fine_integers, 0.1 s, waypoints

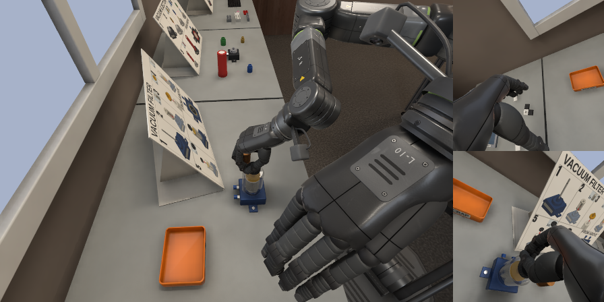R 517 -269 981, 1 1 -100, 79 -61 1, 0, tips 29 56 114, 22 59 125, 6 63 125, -10 44 55, -22 43 50. L 585 -15 1200, 0 0 -100, -100 0 0, 96, tips 15 12 123, 21 -106 124, 4 -106 125, -13 -107 122, -28 -104 102. Camera 716 47 1457, -26 -62 -74, -91 42 -3
51730,-26909,98059,-28205,-13824,-222,0,2898,5591,11433,2205,5926,12454,644,6328,12504,-1000,4368,5488,-2204,4254,5015,58505,-1513,119953,-22214,22204,28,9600,1501,1198,12309,2111,-10565,12424,400,-10619,12530,-1256,-10691,12154,-2815,-10437,10222

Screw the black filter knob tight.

51453,-26986,98139,-28223,-13887,-12,525,1584,3611,12237,2258,5842,12505,604,6066,12385,-1006,4430,5368,-2215,4332,4808,58181,-1676,120095,-22208,22227,22,9600,1501,1198,12309,2111,-10565,12424,400,-10619,12530,-1256,-10691,12154,-2815,-10437,10222
